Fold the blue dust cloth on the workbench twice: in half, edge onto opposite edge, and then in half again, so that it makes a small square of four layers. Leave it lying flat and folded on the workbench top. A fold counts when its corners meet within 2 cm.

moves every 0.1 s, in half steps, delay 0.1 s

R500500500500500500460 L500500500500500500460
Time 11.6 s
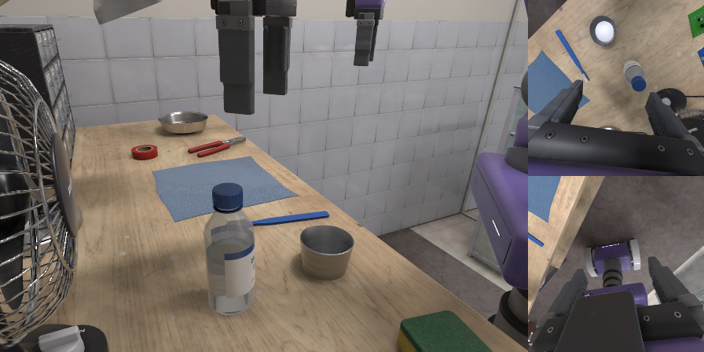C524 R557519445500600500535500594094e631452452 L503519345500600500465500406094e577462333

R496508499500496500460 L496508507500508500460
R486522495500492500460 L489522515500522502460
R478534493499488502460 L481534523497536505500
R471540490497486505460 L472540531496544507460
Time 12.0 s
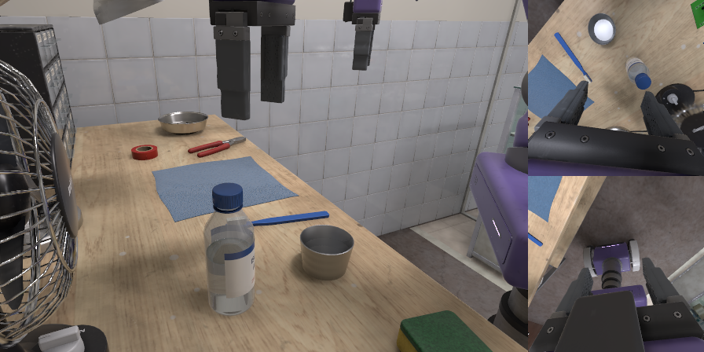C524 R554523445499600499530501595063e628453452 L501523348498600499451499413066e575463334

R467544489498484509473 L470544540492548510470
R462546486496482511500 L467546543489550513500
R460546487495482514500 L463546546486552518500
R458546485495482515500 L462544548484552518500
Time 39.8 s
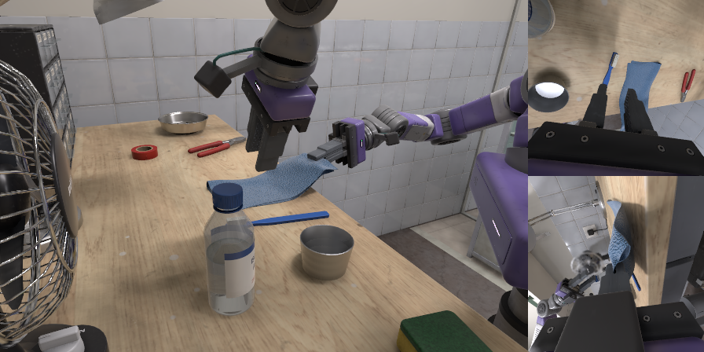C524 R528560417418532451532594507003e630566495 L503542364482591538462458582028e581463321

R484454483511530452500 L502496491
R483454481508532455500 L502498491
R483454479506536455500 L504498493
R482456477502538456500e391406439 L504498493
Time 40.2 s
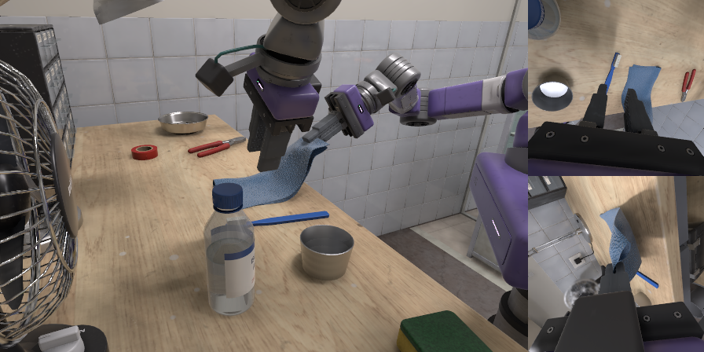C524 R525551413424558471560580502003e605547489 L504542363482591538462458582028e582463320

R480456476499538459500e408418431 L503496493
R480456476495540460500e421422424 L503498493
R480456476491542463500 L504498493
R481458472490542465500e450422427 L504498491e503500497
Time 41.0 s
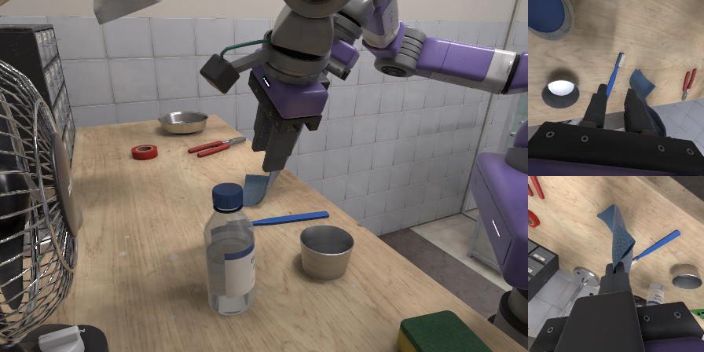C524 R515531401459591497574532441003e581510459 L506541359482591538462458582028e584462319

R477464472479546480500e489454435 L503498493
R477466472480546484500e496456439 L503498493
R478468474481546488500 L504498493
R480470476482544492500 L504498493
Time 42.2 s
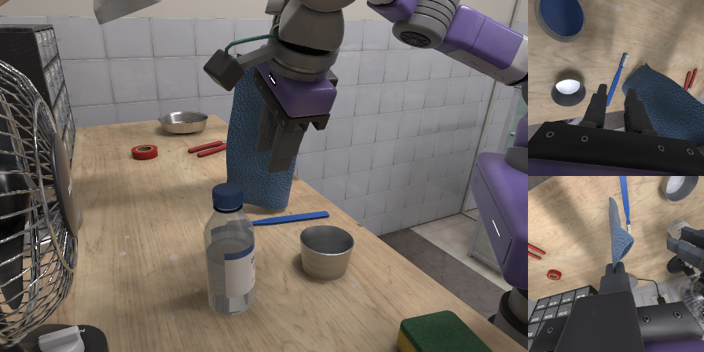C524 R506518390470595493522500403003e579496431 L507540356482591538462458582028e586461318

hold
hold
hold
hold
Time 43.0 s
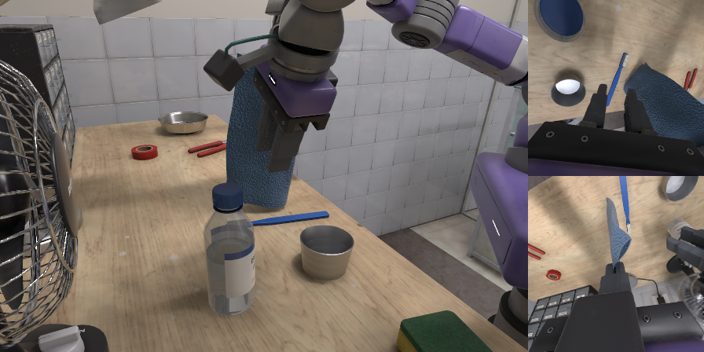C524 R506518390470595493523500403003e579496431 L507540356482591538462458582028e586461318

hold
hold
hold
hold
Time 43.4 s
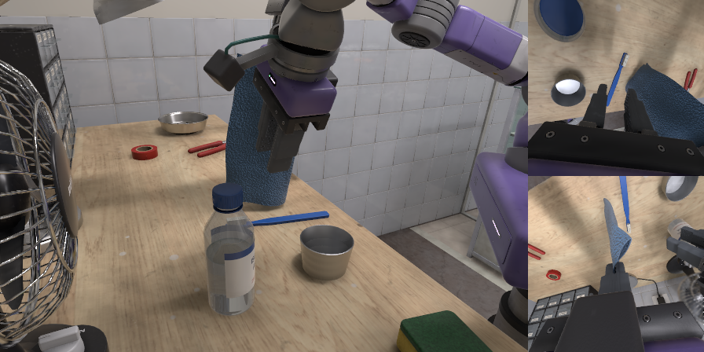C524 R506518390470595493523500403003e579496431 L507540356482591538462458582028e586461318

hold
hold
hold
R499502502
R494506518499502496500
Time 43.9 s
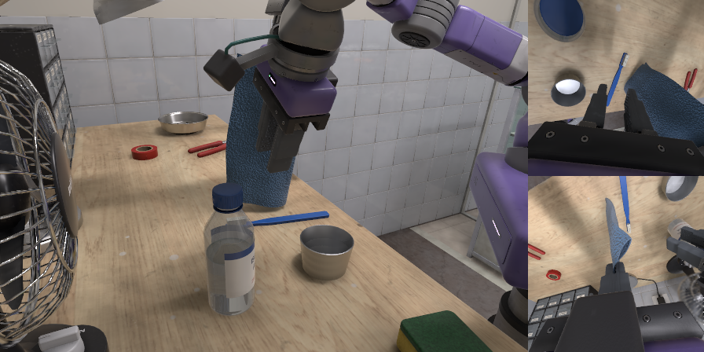C524 R506519390471595493523500403003e579496431 L507540356482591538462458582028e586461318

R491512539499502494500
R488520554498500492500
R486526565496500491500
R484536572494500491500
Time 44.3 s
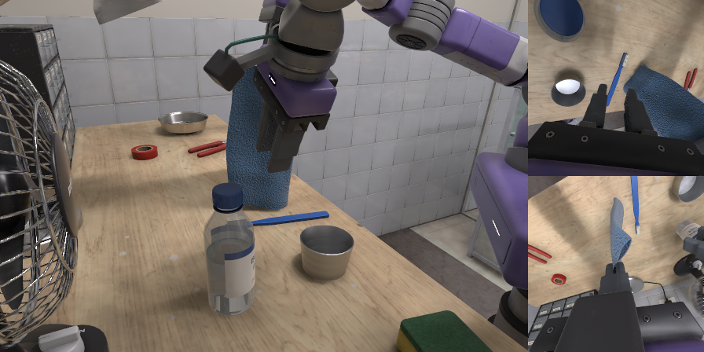C524 R504523401476597491522497402003e578498436 L507540356482591538462458582028e586461318

R483544576494500493500
R483548576495500495500
R484550574493500497500
R486554571493500497500
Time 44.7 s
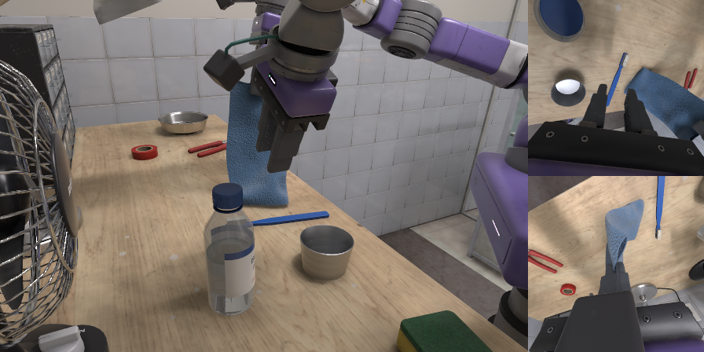C524 R500533418480597487522491403003e578504446 L507540356482591538462458582028e586461318

R485556569493500497500
R484556565494502499500
R484554561494502501500
R488550556494500501500
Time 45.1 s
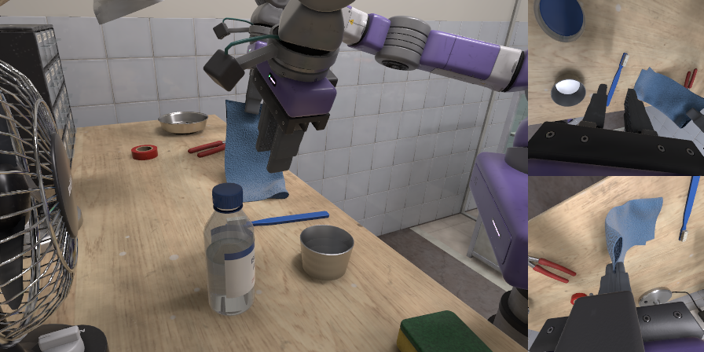C524 R497545432480596482521486403003e579511454 L507540356482591538462458582028e586461318

R489546550494500501500
R489540542
R492536535499502502500
R492528529499500502500
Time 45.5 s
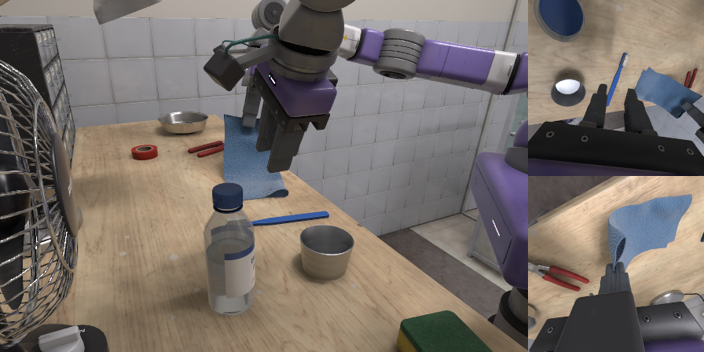C524 R495556443479595479521484404003e580517459 L507540356482591538462458582028e586461318

R496522526498500500500
R497512513
hold
hold
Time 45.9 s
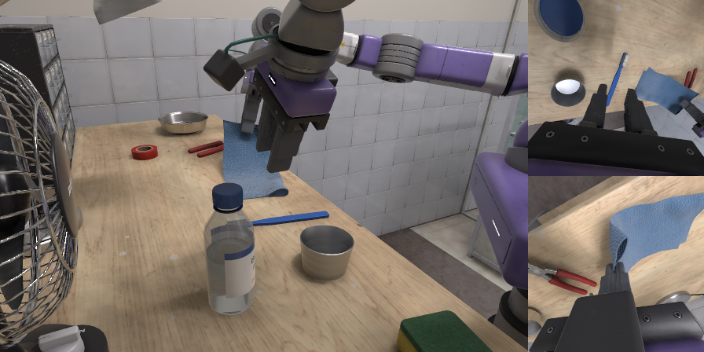C524 R494558445479595478521483404003e580518459 L507540356482591538462458582028e586461318

hold
L505508519
L510518543498502499500
L512524561491506498500
L513528571487510497500
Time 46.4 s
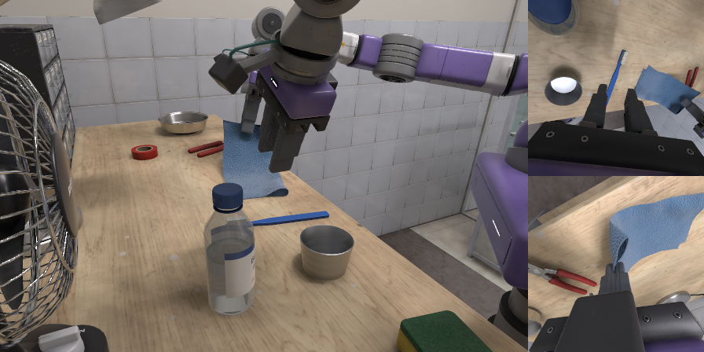C524 R494558445479595479521483404003e580518459 L509543365484592536464461584028e584461321

L514532579482514494500
L515536583480518492500
R500502500498500500500 L514538585478520493500
L513538583476520493500
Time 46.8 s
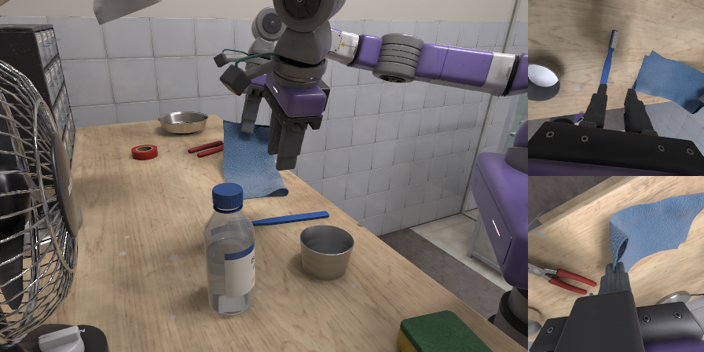C524 R494558445479595478521483404003e580518460 L512551383493597523474476593028e574465331

L513538581476518495500
L511540573478516495500
L509540564483514496500
L507538556487512497500
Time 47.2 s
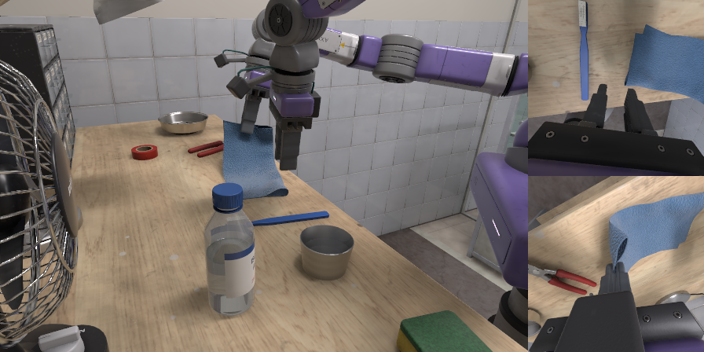C524 R494558445478595478521483404003e580518460 L514560399499600508485492599028e564472346

L505536546491508498500
L505536538
L504534526
L500532516500500500500
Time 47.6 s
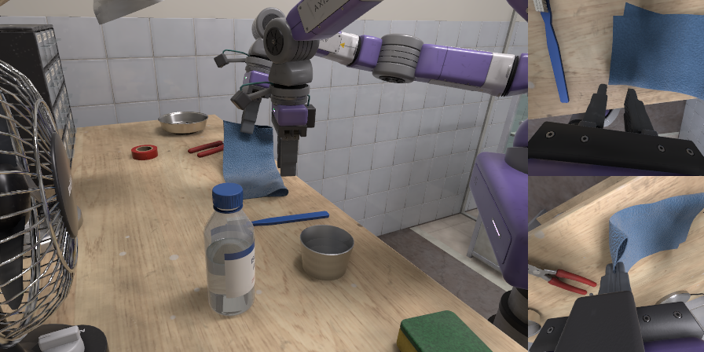C524 R494558445479595478521483404003e580518460 L516567407500600503489497599028e560477354

L496530507496500499500
L494526501494500499500
L492524500
L489520498
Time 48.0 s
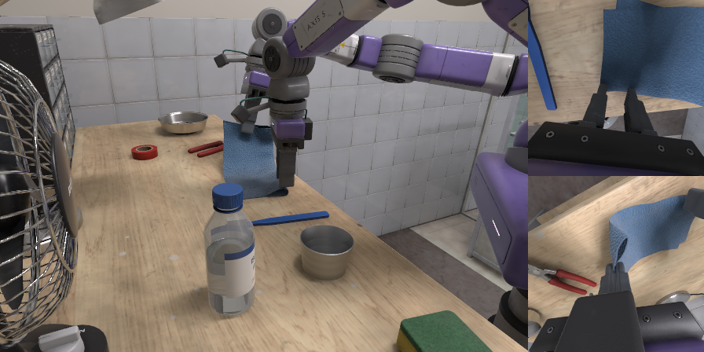C524 R494558445479595478521483404003e580518460 L515573409500600500489500599028e557481358

L491518496
R500500500 L493516497
L494508501
L498500500
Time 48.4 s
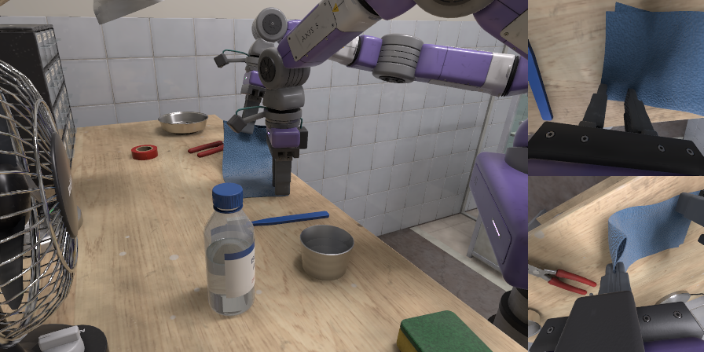C524 R494558445479595478521483404003e580518460 L512576408500600500489500599029e556483358

L500488500
L500472498
L498454492506500501500
L496442482511500502500
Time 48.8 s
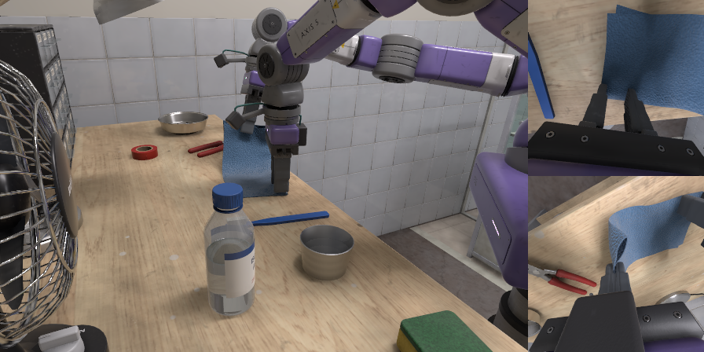C524 R494558445479595478521482404003e580518460 L512570407500600502489498599028e558480356

L495444470513500501500
L497456468513500501500
L497476480508500500500
L499492494
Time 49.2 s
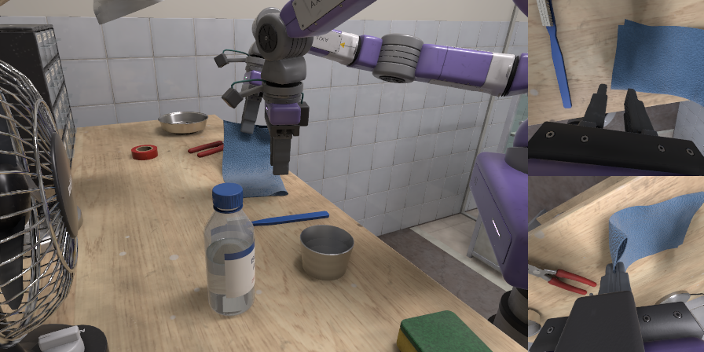C524 R494558445479595478521483404003e580518460 L511561402499599510489490599028e561474347

hold
hold
R502492491504500501500 L502486481
R502486483511502502500 L505472460502498501500
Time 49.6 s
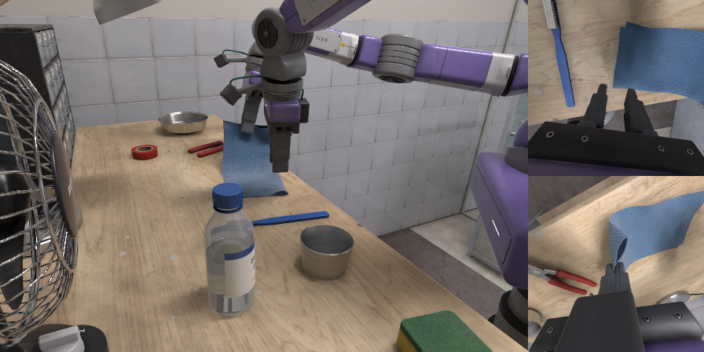C524 R494557444478595479521484404003e580518460 L511560400499599510489490599028e562474346

R504484474515504501500 L505460443507494503500
R506484466519504502500e498494492 L503456434509492502500
R505484462523504503500e494496485 L502452428511488502500
R506488457525504502500e493490477 L501450424515484503500
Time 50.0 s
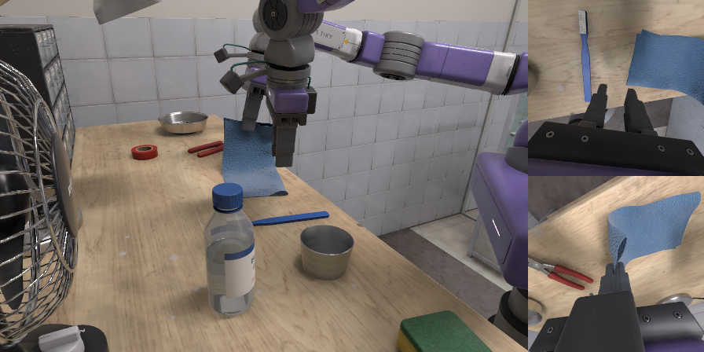C524 R495554438476597494519498402003e579516458 L512550386496599517483483597028e571466334

R507492453530506503500 L498450420518482506500
R509496449531506503500 L498450420520480506500
R510506446535506502500 L496452421520480506500
R510516444538506503500 L493454419520480506500
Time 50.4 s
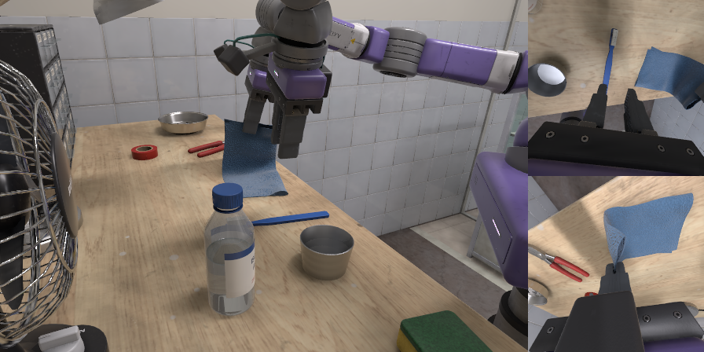C524 R497553428475596514515518403003e577513449 L512540371490595528471470591028e584460323

R509526440538504503500 L494458421517482504500
R509534442536504504500 L495462427513488503500
R509542449531504503500 L495470442507494503500
R509544459525502502500 L496480456
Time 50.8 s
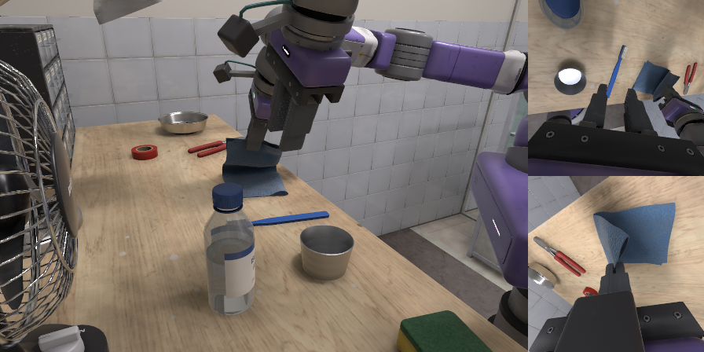C524 R499561414474586544511547413003e574516434 L510530353482591538463458583028e592457319

R507544468519502502500 L499488469500498500500
R504540474515502501500 L501492477
R504534481511500502500 L500496484
R503526487506500501500 L500500490
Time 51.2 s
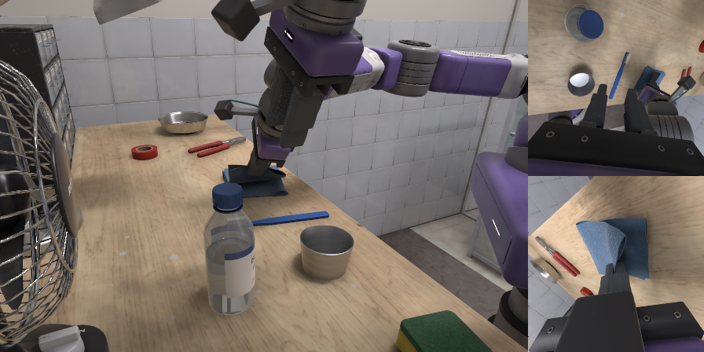C524 R500569409473580553509557418003e574521424 L510528347482591538462458582028e593457318

R501514494
L500500500
hold
hold
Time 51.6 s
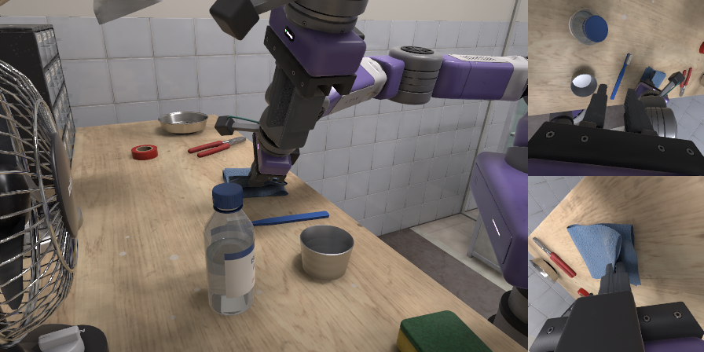C524 R500571407473579555509559419003e574522423 L510528347482591538462458582028e593457318

R499498504502500500500
R497496507 L500500500
R499498506501502498500
R499502506
R499504504
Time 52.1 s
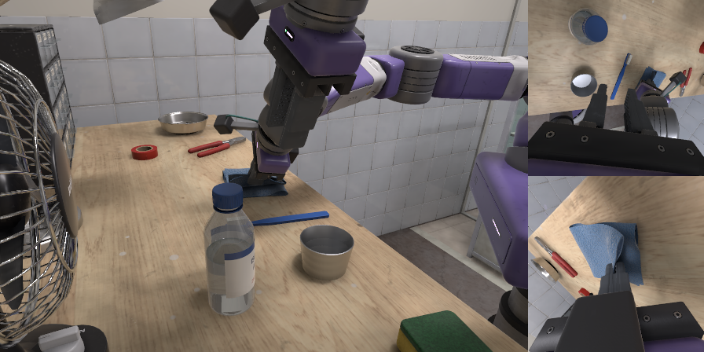C524 R500571409475579556509559420003e574522422 L510528347482591538462458582028e593457318

R500502502
hold
hold
R499486506500502498500
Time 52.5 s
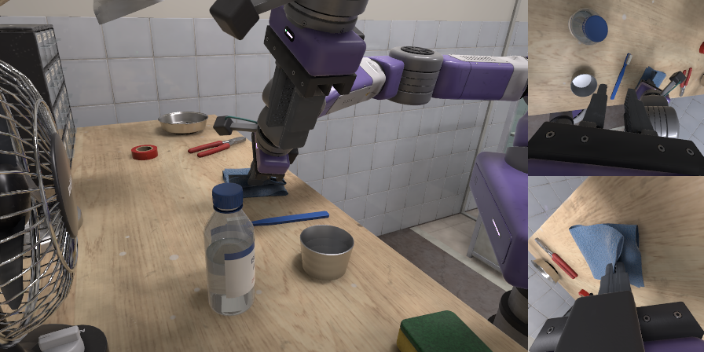C524 R500571409475579556509559420003e574522422 L510528347482591538462458582028e593457318

R497472513
R498468517
R498472519
R498490511
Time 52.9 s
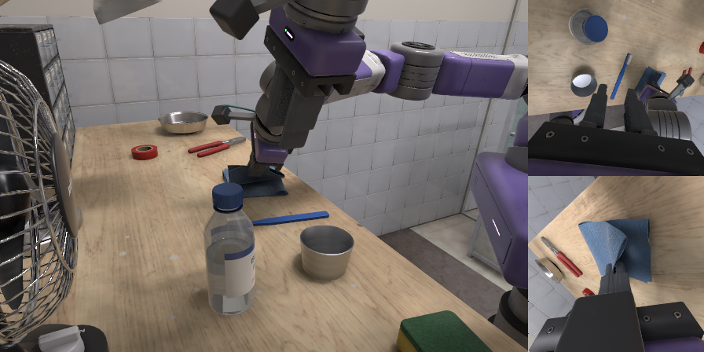C524 R500566412476579556509559420003e574518424 L510528347482591538462458582028e593457318

R500508500
R501516494500500500500
R502520489
R501524487
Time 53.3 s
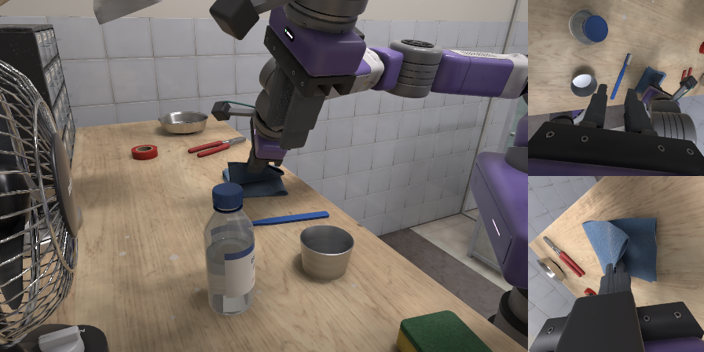C524 R500567412476580555509559420003e574520424 L510528347482591538462458582028e593457318

R501524487
R501514494
R500506498
hold
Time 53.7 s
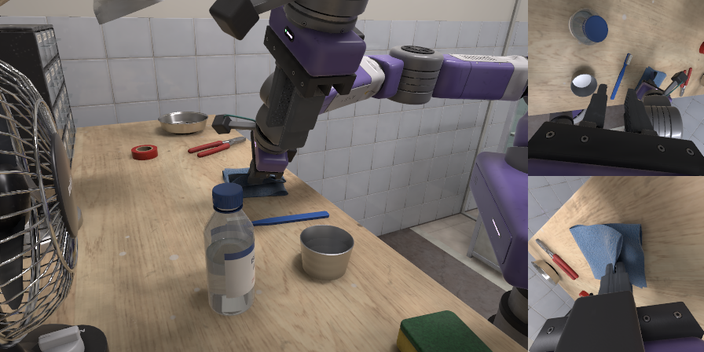C524 R500571410476580555509559420003e574522422 L510528347482591538462458582028e593457318

hold
R500478508500500502500
R498458519
R494450528499504502500
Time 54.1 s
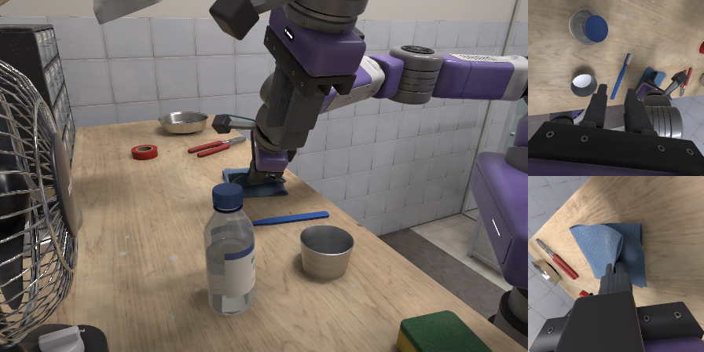C524 R500568411475579556508559420003e574519425 L510529347482591538462458582028e593457318

R493452532
R493460532500504500500
R494474528
R498498509502502500500
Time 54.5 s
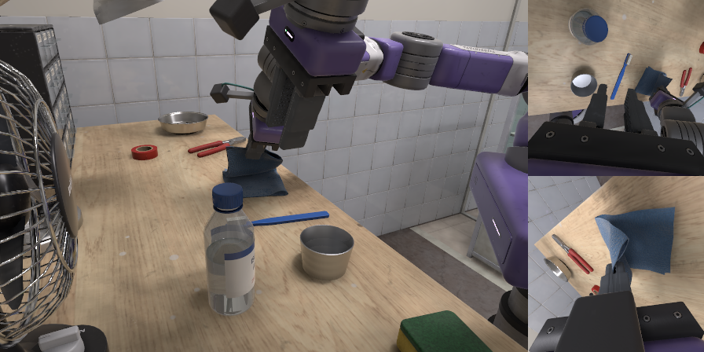C524 R498558418476580556506558419003e574515428 L510528347482591538462458582028e593457318

R501520485
R502532473
R501534471
R500534475
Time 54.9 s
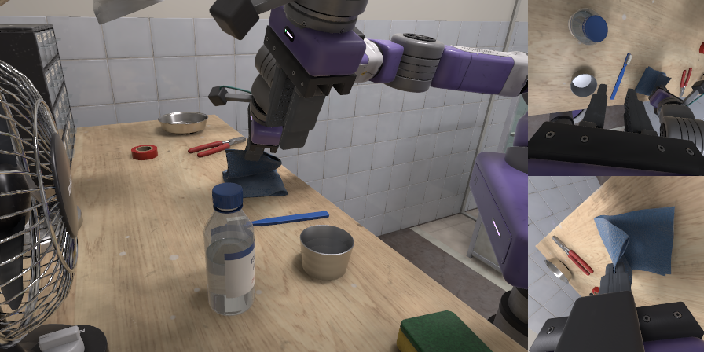C524 R498564414477579556506559419003e574518423 L510528347482591538462458582028e593457318

R501530479
R502528481
R502526483
R502516489
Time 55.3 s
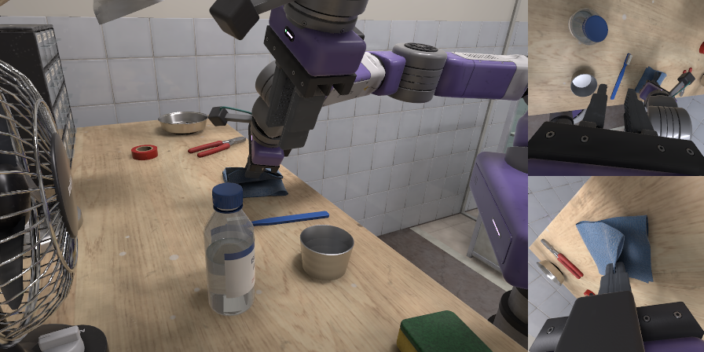C524 R499571410477579556506559419003e574522419 L510528347482591538462458582028e593457318

hold
R500500500
hold
R500500500500500500523
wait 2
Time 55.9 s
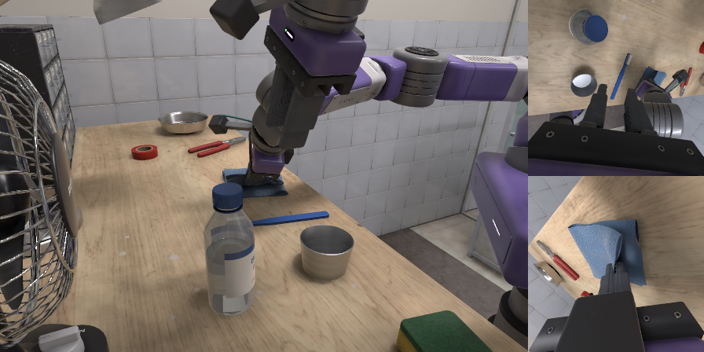C524 R499571409477579556506559419003e574522419 L510528347482591538462458582028e593457318

hold
hold
hold
R500498500498500500500
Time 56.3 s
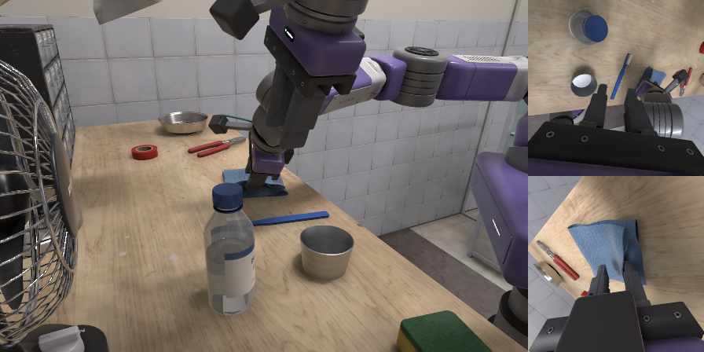C524 R499571409477579556506559419026e574522419 L510528347482591538462458582028e593457318

R504482493490500500500e495494515
R509464488481500498500
R514450497472500496500
R516444507466500496500
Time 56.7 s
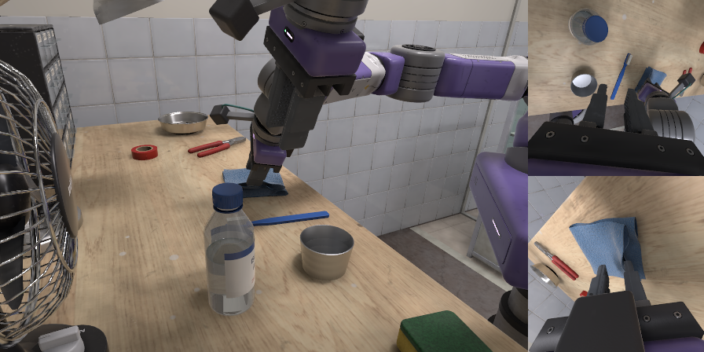C524 R501564408478586545506548412026e574518426 L510528347482591538462458582028e593457318

R518440523461502493500
R521440536459502491500
R521448546463502490500
R521458553469500491500
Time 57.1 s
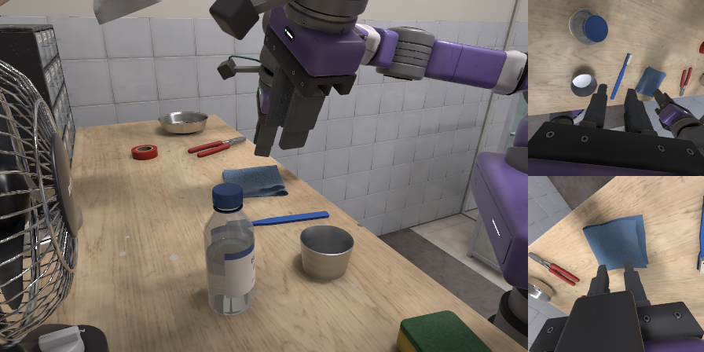C524 R505551415483597519507520402026e576512444 L510528347482591538462458582028e593457318

R516470552473500490500e518484559
R514478550479502490500
R512484544484502492500
R509490537488500493500
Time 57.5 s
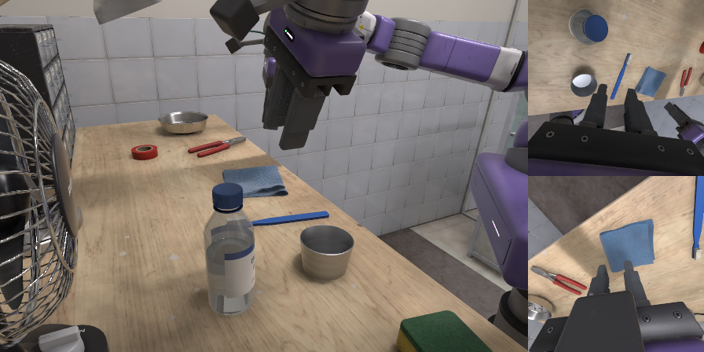C524 R508546424489599503507504400026e579510455 L510528347482591538462458582028e593457318

R505496521493500496500
hold
R500500500
hold
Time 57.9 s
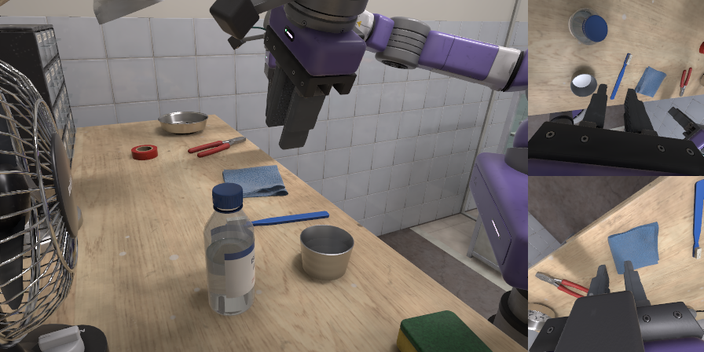C524 R509545428491600499507499400026e580510457 L510528347482591538462458582028e593457318

hold
hold
hold
hold
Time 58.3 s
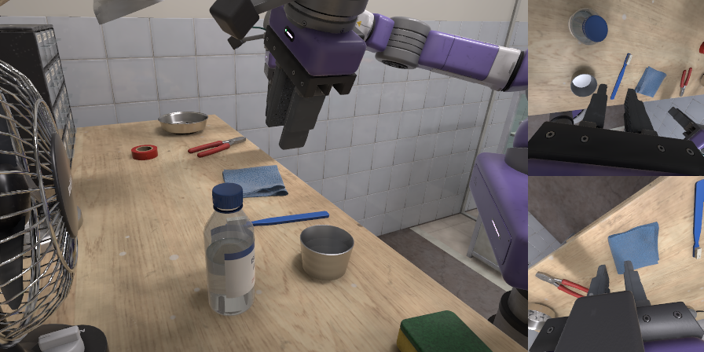C524 R509545428491600499507499400026e580510457 L510528347482591538462458582028e593457318

hold
hold
